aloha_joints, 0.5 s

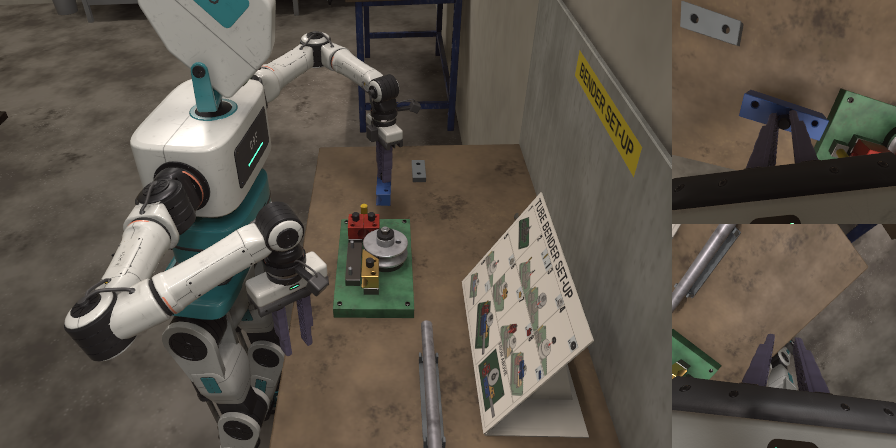R joints 101 86 -81 122 -79 106 -97, 331 -390 210, 0 0 -100, -71 -70 0, 30. L joints 95 73 -97 119 -90 87 -100, 381 331 102, -1 0 -100, 56 -83 0, 19. Torso joints 404. Base. Camera 602 -1100 1038, -20 77 -60, 98 21 -6
[1.663, 1.275, -1.701, 2.078, -1.564, 1.526, -1.750, 0.14, 1.766, 1.501, -1.416, 2.122, -1.371, 1.856, -1.697, 0.24, 0.404, 0.000, 0.000, 0.000]

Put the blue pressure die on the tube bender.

[1.807, 1.264, -1.637, 2.084, -1.429, 1.669, -1.207, 0.00, 1.770, 1.503, -1.413, 2.121, -1.368, 1.860, -1.699, 0.24, 0.402, 0.000, 0.000, 0.000]
